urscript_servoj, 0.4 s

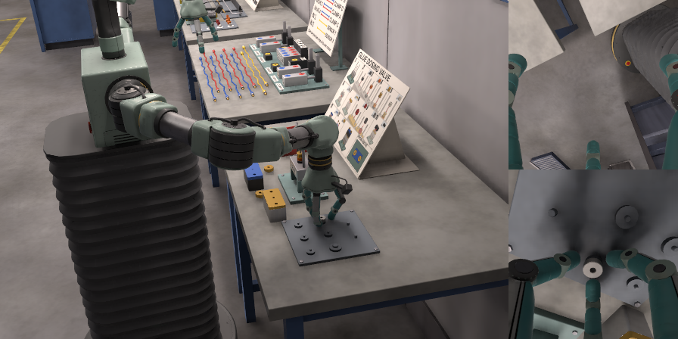R joints 93 64 -106 98 -118 91 12, 469 -404 26, 0 0 -100, -100 8 0, 33, tips 0 -24 146, 21 12 146, -21 12 146. L joints -3 125 28 123 -82 106 -81, 304 335 324, 0 0 -100, 0 -100 0, 142, tips 0 82 147, 71 -41 147, -71 -41 147. Torso joints 356. Base. Camera 21 -1684 864, 19 87 -45, 97 -25 -7
servoj([1.6145, 1.1159, -1.8469, 1.7184, -2.0588, 1.5887, 0.2082]) # right
rq_move(196) # right
set_thumb([0.000, -0.024, 0.146]) # right
set_index([0.021, 0.012, 0.146]) # right
set_middle([-0.021, 0.012, 0.146]) # right
servoj([-0.0543, 2.1885, 0.4868, 2.1457, -1.4308, 1.8572, -1.4217]) # left
rq_move(0) # left
set_thumb([0.000, 0.082, 0.147]) # left
set_index([0.071, -0.041, 0.147]) # left
set_middle([-0.071, -0.041, 0.147]) # left
set_torso([0.356])
set_base([0.000, 0.000, 0.0000])

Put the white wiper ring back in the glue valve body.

servoj([1.6123, 1.1161, -1.8462, 1.7182, -2.0596, 1.5858, 0.2101]) # right
rq_move(215) # right
set_thumb([0.000, -0.021, 0.145]) # right
set_index([0.017, 0.010, 0.144]) # right
set_middle([-0.017, 0.010, 0.145]) # right
